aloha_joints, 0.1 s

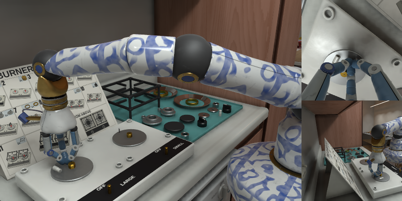R joints -57 65 -51 50 46 80 106, 545 389 67, 0 0 -100, 8 -100 0, 0, tips 0 -6 147, 2 5 146, -8 3 147. Torso joints 583. Base. Camera -45 715 472, 61 -71 -36, -76 -65 -2
[-1.002, 1.141, -0.884, 0.869, 0.795, 1.404, 1.851, 0.00, 0.000, -0.006, 0.147, 0.002, 0.005, 0.146, -0.008, 0.003, 0.147, 0.583, 0.000, 0.000, 0.000]

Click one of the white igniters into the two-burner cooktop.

[-0.970, 1.156, -0.880, 0.799, 0.795, 1.438, 1.868, 0.05, 0.000, 0.008, 0.139, -0.013, -0.008, 0.135, 0.012, -0.007, 0.135, 0.583, 0.000, 0.000, 0.000]
